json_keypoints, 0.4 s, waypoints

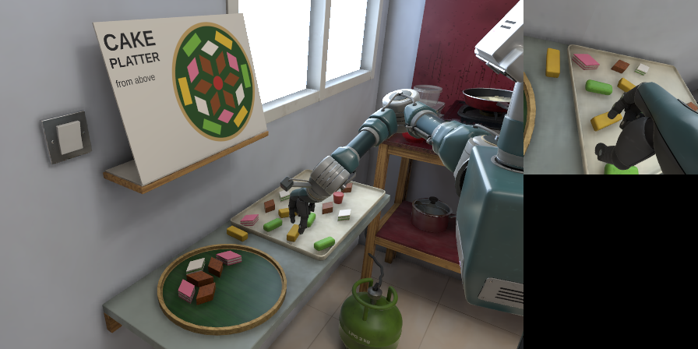R 467 -253 77, 7 5 -100, 61 -79 1, 25, tips 14 19 124, 15 74 125, 7 44 74, -10 40 66, -21 39 59. Base. Camera 238 673 666, 31 -85 -42, -94 -34 1
{"arm": {"points": [458.0, -259.0, 196.7, 453.0, -235.4, 77.1, 480.6, -270.7, 77.3], "thumb": [14.5, 19.2, 124.3], "index": [15.3, 74.3, 125.3], "middle": [6.5, 43.8, 73.8], "ring": [-9.6, 40.0, 65.7], "little": [-21.4, 39.1, 59.4]}, "base": [0.0, 0.0, 0.000]}

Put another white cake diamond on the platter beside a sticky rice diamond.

{"arm": {"points": [376.1, -409.2, 194.4, 377.1, -382.2, 75.4, 401.7, -419.7, 75.5], "thumb": [14.6, 19.8, 124.3], "index": [15.3, 73.4, 125.2], "middle": [6.5, 43.8, 73.3], "ring": [-9.6, 40.1, 65.7], "little": [-21.0, 39.2, 58.9]}, "base": [-0.1, 0.3, 0.000]}
